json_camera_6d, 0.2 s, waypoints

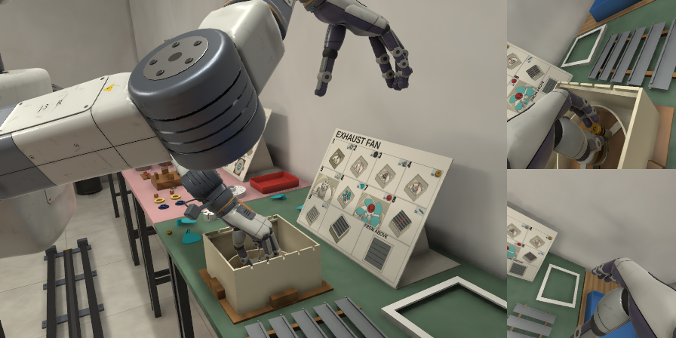R 160 -129 669, 8 95 29, 98 -13 14, 96, tips 15 -12 123, 21 106 124, 4 106 125, -13 107 122, -28 104 102. L 8 210 957, 13 94 33, -95 2 31, 21, tips 15 -29 125, 24 -65 125, 6 -64 125, -10 -41 62, -22 -40 55. Base. Camera 1346, -8 -95 -29
{"right": {"position": [0.160, -0.129, 0.669], "rotation": [-0.174, -0.275, 0.945, 0.981, -0.128, 0.143], "gripper": 0.096, "thumb": [0.015, -0.012, 0.123], "index": [0.021, 0.106, 0.124], "middle": [0.004, 0.106, 0.125], "ring": [-0.013, 0.107, 0.122], "little": [-0.028, 0.104, 0.102]}, "left": {"position": [0.008, 0.210, 0.957], "rotation": [-0.285, 0.350, -0.892, -0.950, 0.021, 0.312], "gripper": 0.021, "thumb": [0.015, -0.029, 0.125], "index": [0.024, -0.065, 0.125], "middle": [0.006, -0.064, 0.125], "ring": [-0.010, -0.041, 0.062], "little": [-0.022, -0.040, 0.055]}, "base": [0.000, 0.000, 0.000]}

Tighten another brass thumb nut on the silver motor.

{"right": {"position": [0.160, -0.129, 0.669], "rotation": [-0.174, -0.276, 0.945, 0.981, -0.129, 0.143], "gripper": 0.096, "thumb": [0.015, -0.012, 0.123], "index": [0.021, 0.106, 0.124], "middle": [0.004, 0.106, 0.125], "ring": [-0.013, 0.107, 0.122], "little": [-0.028, 0.104, 0.102]}, "left": {"position": [0.010, 0.210, 0.956], "rotation": [0.208, 0.355, -0.911, -0.973, 0.174, -0.154], "gripper": 0.021, "thumb": [0.015, -0.028, 0.125], "index": [0.024, -0.064, 0.125], "middle": [0.006, -0.064, 0.125], "ring": [-0.010, -0.042, 0.064], "little": [-0.022, -0.039, 0.057]}, "base": [0.000, 0.000, 0.000]}
